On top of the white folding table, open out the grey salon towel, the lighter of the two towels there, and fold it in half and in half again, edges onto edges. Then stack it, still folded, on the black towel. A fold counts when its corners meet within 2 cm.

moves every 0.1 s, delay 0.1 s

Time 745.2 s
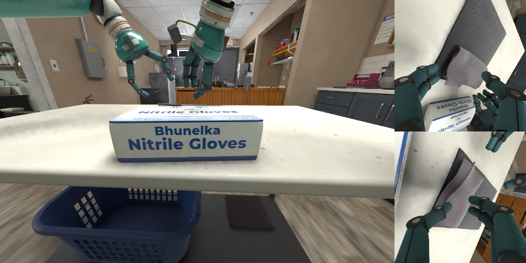C520 R499502346473582551462443573031t500475646i512523646m488523646e586464299 L470500364551585516580447528080t500550646i512452647m488452647e399471296 E503520

R484502499500502499500 L500506499501516494500
R485503499 L500505499501516495500
R484504499499501500500 L501505499501517495500
R484506500499501500500 L503506499501517494500
R484510500500501500500 L504507500501515494500
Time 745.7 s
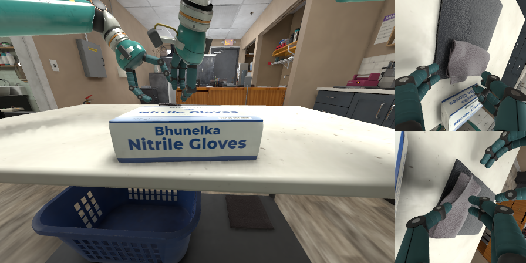C520 R490503346475582551463443574031t500475646i512523646m488523646e577464301 L470502363562578500578438502080t500550646i512452647m488452647e403475298 E503520

R486514500 L505507500501509496500
R489516499 L507506500500503498500
R492513500 L506505501500500498500
R495510500 L505504501
R497506500 L502503500500500499500
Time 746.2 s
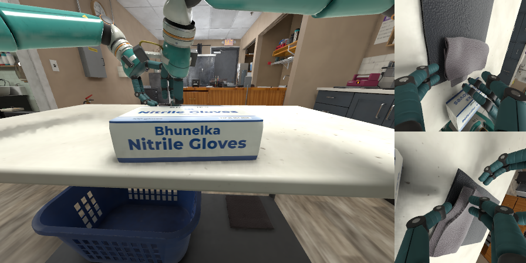C520 R483510346475582551464443574031t500475646i512523646m488523646e570468302 L473506363567574491573432490080t500550646i512452647m488452647e408478300 E503520

hold
R500500500 L500500500
hold
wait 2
R499502501 L500500501
R498504503 L500500503
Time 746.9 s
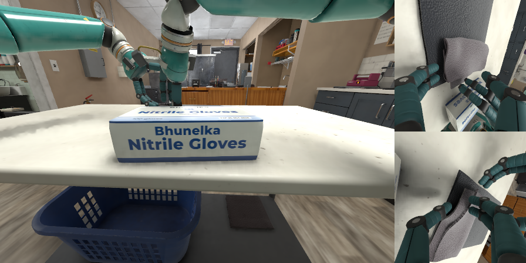C520 R482512346475582551464443574031t500475646i512523646m488523646e570469302 L474506363568573491572432490080t500550646i512452647m488452647e408479300 E503520

R497505505500501500500 L500501505
R496505507 L500501506
R496503508 L501501505
R497501508501500500500 L502501505
R498498507502500501500 L502501505
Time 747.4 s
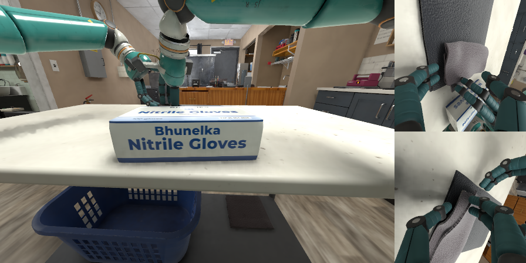C520 R481514349476582551465443574031t500475646i512523646m488523646e567470302 L474507366568573491572432490080t500550646i512452647m488452647e411478301 E503520

R498496507 L501501505500500501500
R499494507502500501500 L501501504
R499492505502500501500 L502500503
R500491504502500501500
R500490504502500501500 L501500501
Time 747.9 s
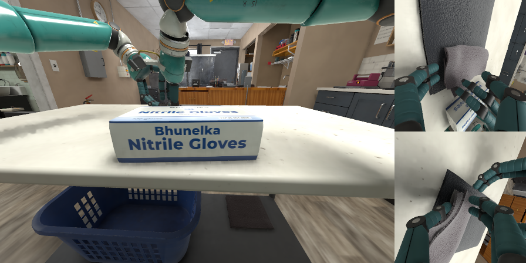C520 R480511353474580554466440572031t500475646i512523646m488523646e567469302 L475507368567573491573432490080t500550646i512452647m488452647e414477303 E503520

R501490503 L500501501
R501491503501500501500
R500493503
R500494502501500500500
R500496501501500500500
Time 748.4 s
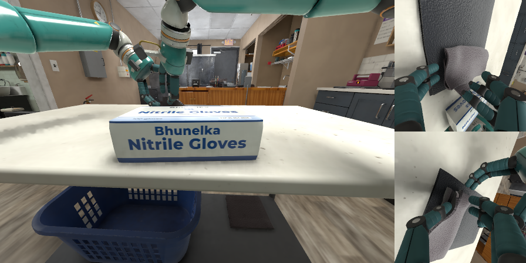C520 R480506354473579556467438571031t500475646i512523646m488523646e567467302 L475507368567573491573432490080t500550646i512452647m488452647e414477303 E503520

R500497501
hold
R500499500
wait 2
R501501499501502500500t500504500i500496500m500497500 L500499500500500498500t500504500i500495500m500495500
R501502499502505501500t500505500m500496500 L499497500499500496500t500512500i500487500m500487500
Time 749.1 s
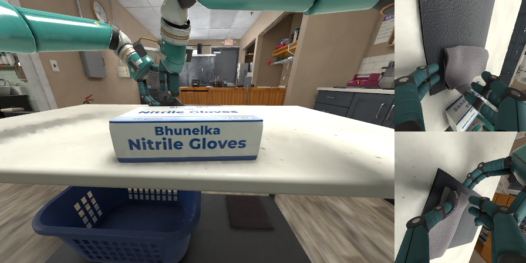C520 R480505355473578556467438571031t500475646i512523646m488523646e567466303 L475507368567573491573432490080t500550646i512452647m488452647e414477303 E503520

R501503499502506501500t500505500i500496500m500496500 L499497501499500496500t500522500i500481500m500481500
R501502499502505500500t500505500i500496500m500496500 L499497501500500496500i500483501m500483501
R501502498502505500500t500505500i500496500m500496500 L500497500500500495500t500511500i500487500m500487500
R501502498502505501500t500505500i500496500m500496500 L499497500499500495500t500507499i500492499m500492499
R501502498501506501500t500505500i500496500m500496500 L499497501499500496500t500504499
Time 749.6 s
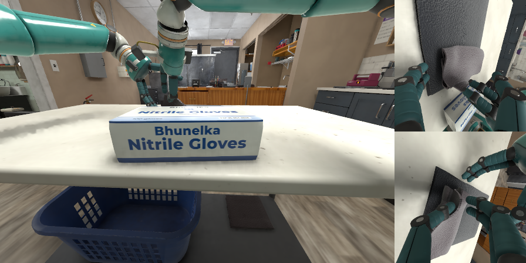C520 R481506354478576561474435571018t500482646i512518646m488518646e566467303 L475506368573568490567427491124t500571646i512430647m488430647e414478302 E503520

R501503499501506500500t500505500i500496500m500496500 L500497501500500496500
R501502499501505500500t500505500i500496500m500496500 L500497500500500496500i500499500
R501502498501505500500t500505500i500496500m500496500 L499497500499500495500m500499500
R501503498501506500500t500505500i500495500m500496500 L499497500499500495500
R500503499501505500500t500505500m500496500 L499498500499500495500
